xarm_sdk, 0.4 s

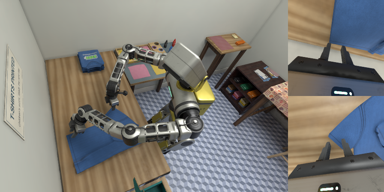R 430 -96 55, 0 0 -100, -36 93 -1, 36. L 662 88 53, 44 17 -88, -36 93 0, 33. Base. Camera 432 557 1028, -19 -59 -78, -98 12 15
right.set_servo_cartesian([430.1, -96.4, 55.1, -179.7, 0.0, -158.9])
right.set_gripper_position(276)
left.set_servo_cartesian([662.3, 88.1, 53.1, 179.9, 28.0, -159.1])
left.set_gripper_position(257)
base.move(0.0, 0.0, 0.0)

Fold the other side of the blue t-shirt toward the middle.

right.set_servo_cartesian([430.2, -93.0, 31.9, -179.8, 0.1, -158.9])
right.set_gripper_position(277)
left.set_servo_cartesian([666.5, 84.6, 31.4, 179.9, 28.1, -159.1])
left.set_gripper_position(334)
